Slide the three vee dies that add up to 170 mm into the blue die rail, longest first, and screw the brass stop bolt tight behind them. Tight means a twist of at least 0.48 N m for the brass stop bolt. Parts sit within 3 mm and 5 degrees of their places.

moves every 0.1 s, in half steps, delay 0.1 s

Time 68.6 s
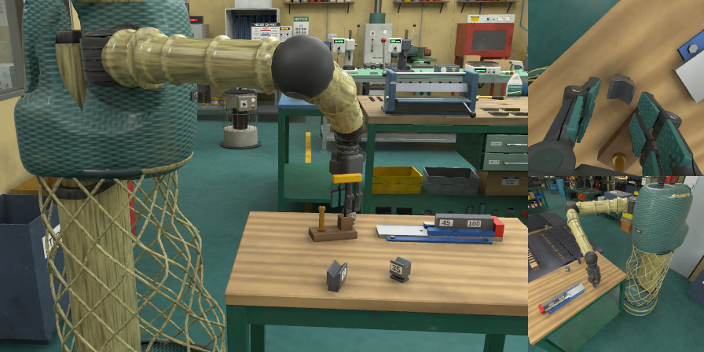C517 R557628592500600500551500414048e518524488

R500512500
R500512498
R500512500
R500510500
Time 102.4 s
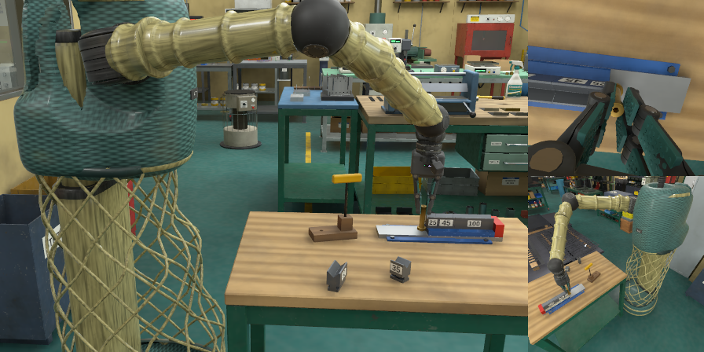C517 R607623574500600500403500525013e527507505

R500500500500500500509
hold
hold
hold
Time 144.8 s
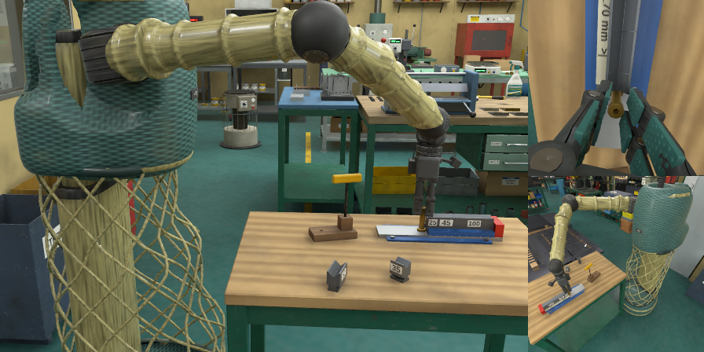C517 R607624574500600501480501402022e527509505

R498500500500408500500
R500500502500408500500
R500500500500408500500
R500500500500406500500
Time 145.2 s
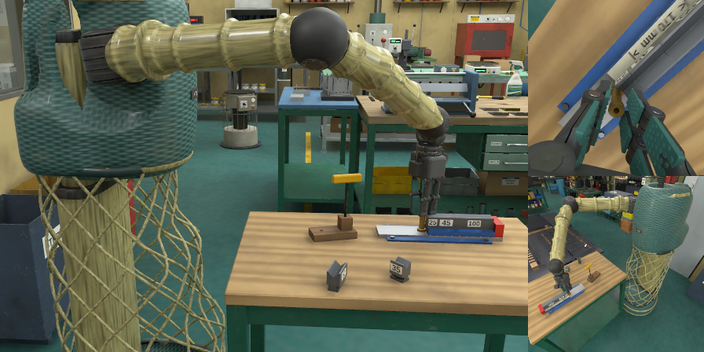C517 R607624574499600500547500412022e526512503

R500500500500406500500
R500500500500408500500
R500498500500420500500
R500498502500454500500
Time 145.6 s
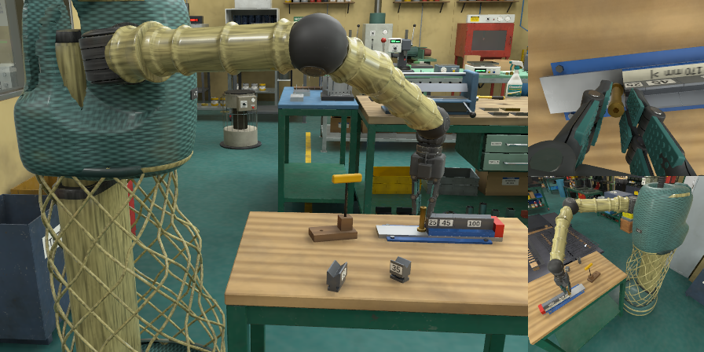C517 R607624574499600500592501461022e526515502

R498500502500484500500
hold
hold
hold
R500500500500500500478
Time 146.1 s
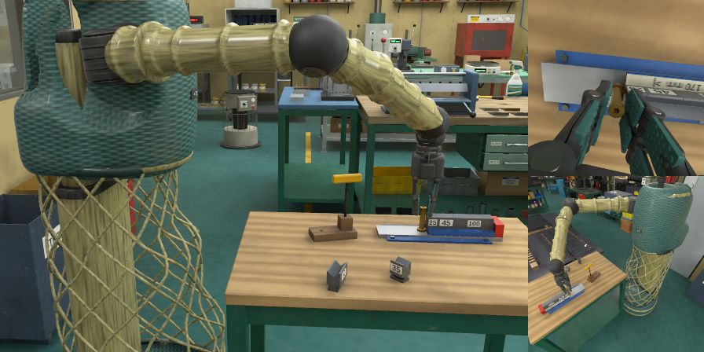C517 R606624574499600500597501474022e526516501

hold
hold
hold
hold
hold
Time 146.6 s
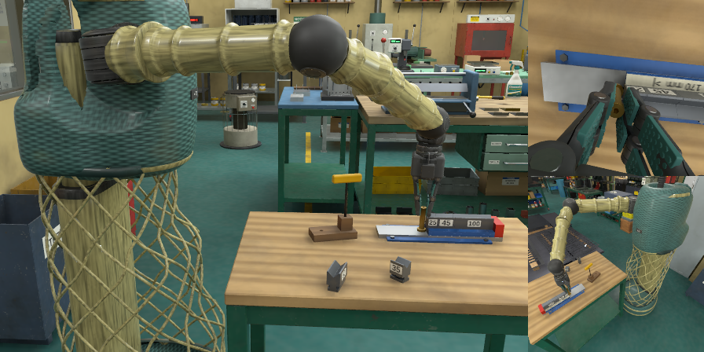C517 R607624574499600500597500474013e526516501

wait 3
R498500500500510500500
R498500500500540500500
R500500502500568500500
R500500502500580500500
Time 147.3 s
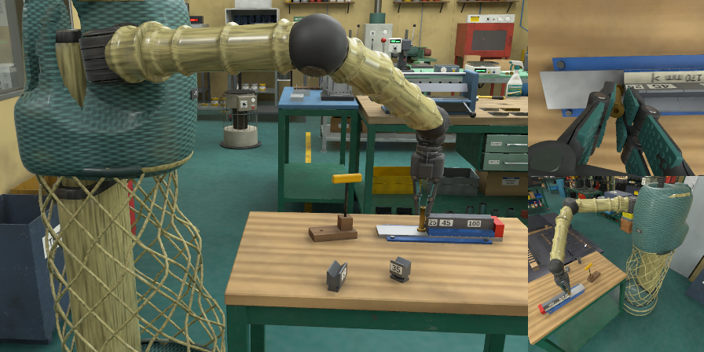C517 R607624574499600500590500456013e526515501

R500500502500580500500
R500500500500580500500
R500500500500580500500
R500500500500580500500
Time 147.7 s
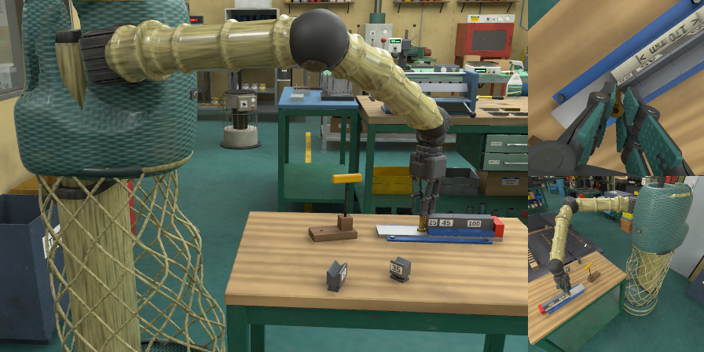C517 R607624574499600500549501413013e526513503

R500500500500580500500
R500500500500582500500
R500500500500496500500
hold
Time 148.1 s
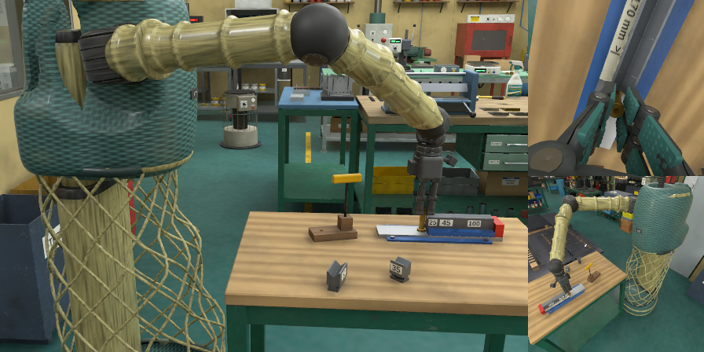C517 R607624574500600501499501400013e526510504

hold
hold
hold
R500500500500500500514
R500500500500500500509
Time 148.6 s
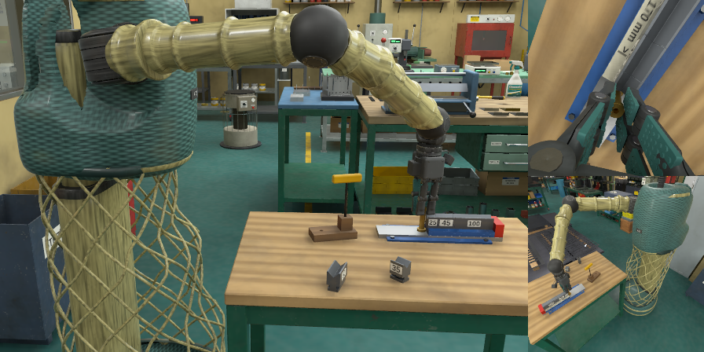C517 R607624574499600501517501401013e526511503

hold
hold
hold
hold
R500498502500488500500
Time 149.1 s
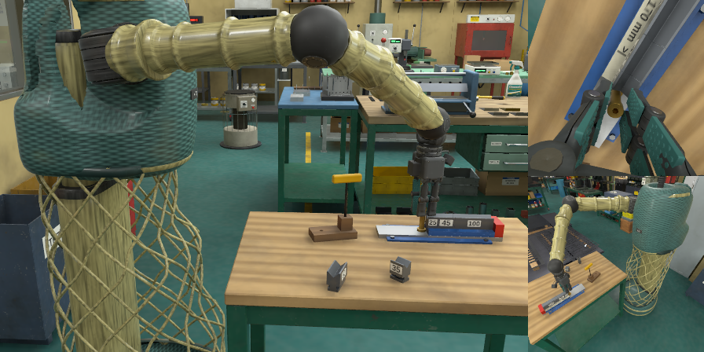C517 R607624574499600501517501401022e526511503

R498498502500454500500
R498500500500422500500
R500502498500408500500
R500500500500406500500
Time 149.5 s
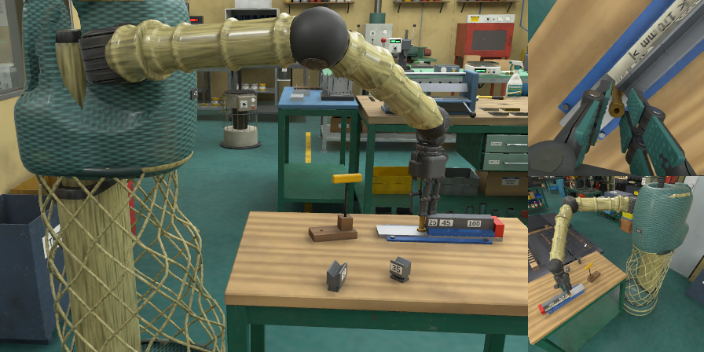C517 R606624574499600501546501411022e526512503

R500500500500406500500
R500500500500418500500
R500500500500454500500
R500498502
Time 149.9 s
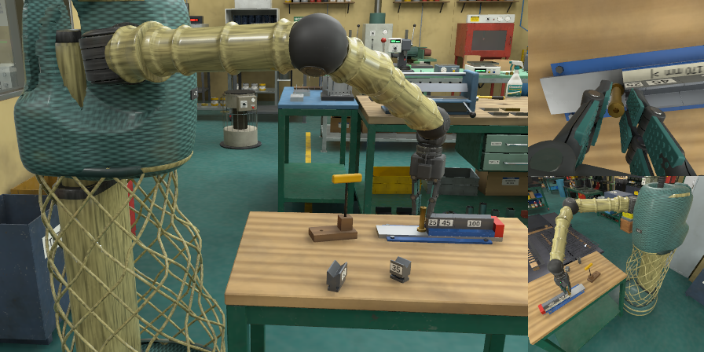C517 R607624574499600500591501459022e526515502

R498500502500498500500
hold
hold
R500498500500500500478
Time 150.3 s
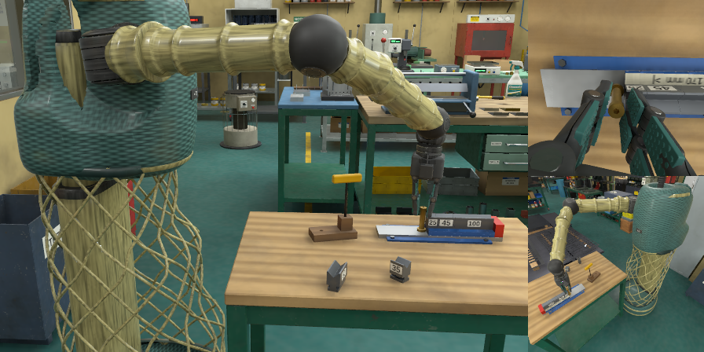C517 R606624574499600500594501465022e526515502

hold
hold
hold
hold
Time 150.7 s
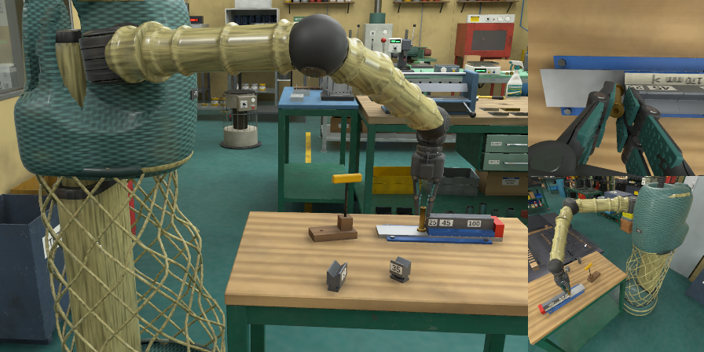C517 R607624574499600500594501465013e526515501

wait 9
R500500500500504500500
R500500500500512500500
R500500500500520500500
R500500500500522500500
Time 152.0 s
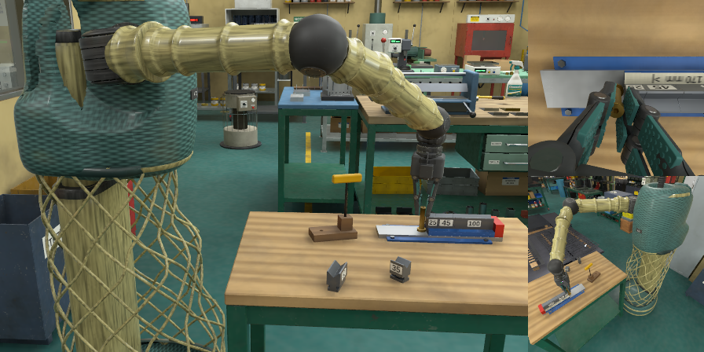C517 R607624574499600500593501463013e526515502

R500500500500524500500
R500500500500522500500
R500500500500516500500
R500500500498508500500
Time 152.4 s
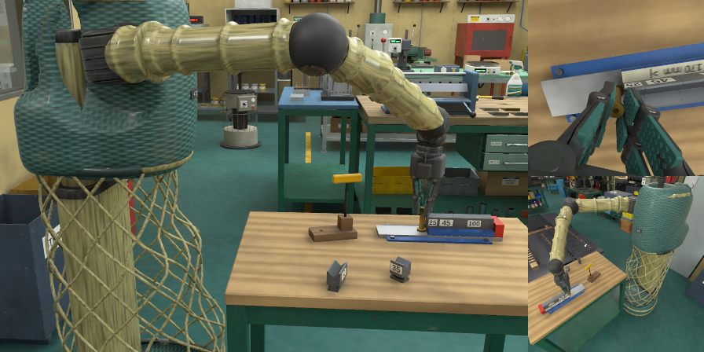C517 R607624574499600500586501449013e526515502

R500500500498508500500
R500500500500510500500
R500500500500516500500
R500500500500520500500
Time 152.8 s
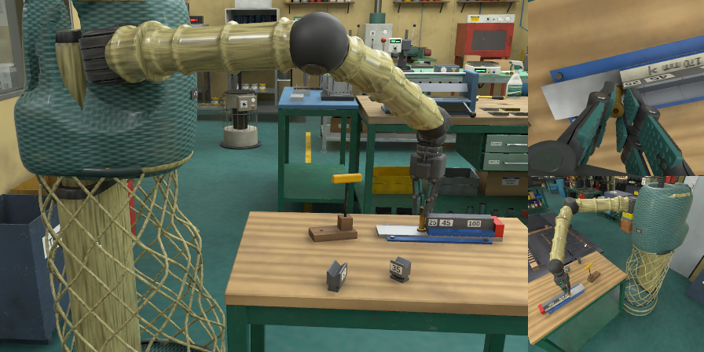C517 R607624574499600500583501444013e526514502

R500500500500522500500
R500500500500524500500
R500500500500520500500
R500500500500514500500
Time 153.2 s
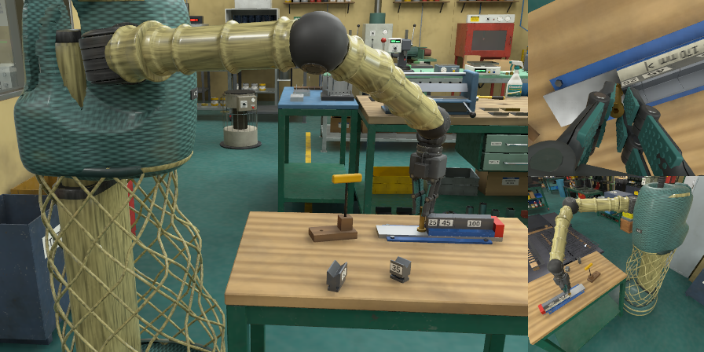C517 R607624574499600500574501432013e526514502

R500500500500512500500
R500500500500510500500
R500500500500510500500
R500500500500508500500
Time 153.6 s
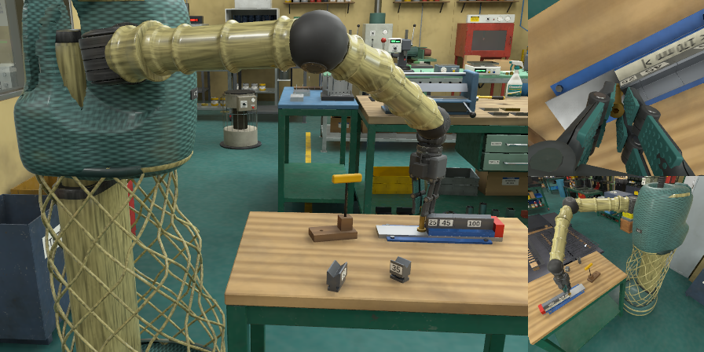C517 R607624574499600500568501427013e526514502

R500500500500508500500
R500500500500508500500
R500500500500508500500
R500500500500512500500
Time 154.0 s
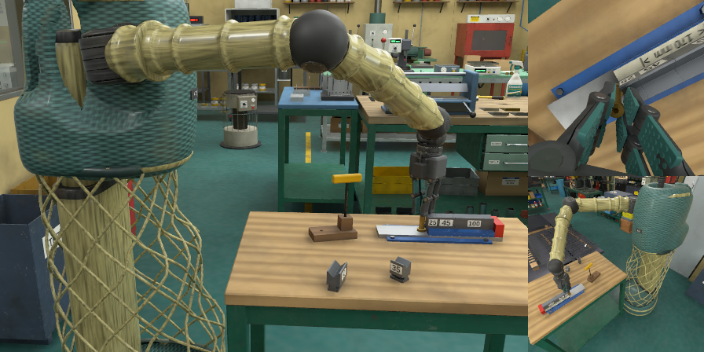C517 R607624574499600501564501423013e526513502

R500500500500518500500
R500500500500516500500
R500500500500512500500
R500500500498512500500
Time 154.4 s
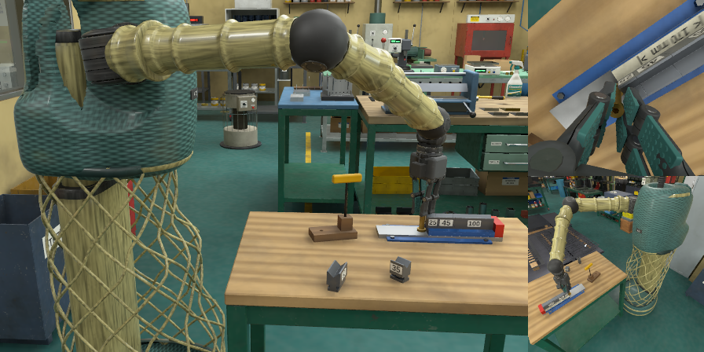C517 R607624574499600501557501418013e526513502

R500500500500500500500
hold
hold
hold
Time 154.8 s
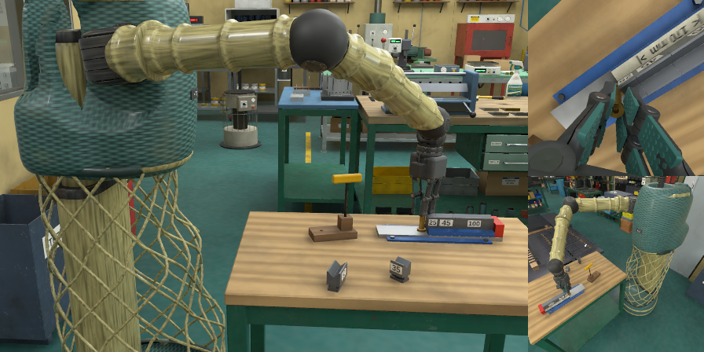C517 R607624574499600501556501417013e526513502

hold
R500500500500500500514
R500500500500500500509
hold
hold
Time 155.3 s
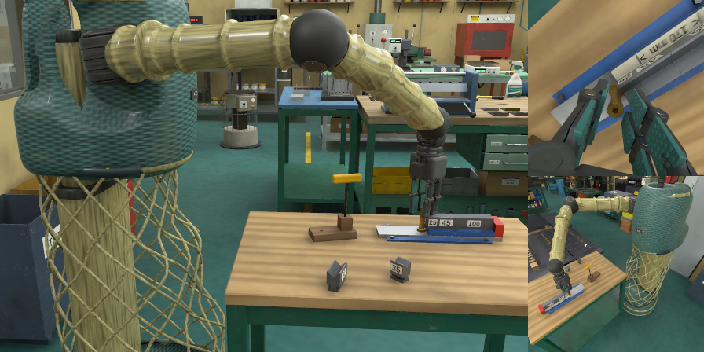C517 R607624574499600501556501417027e526513502

hold
hold
hold
R500498502500500500478
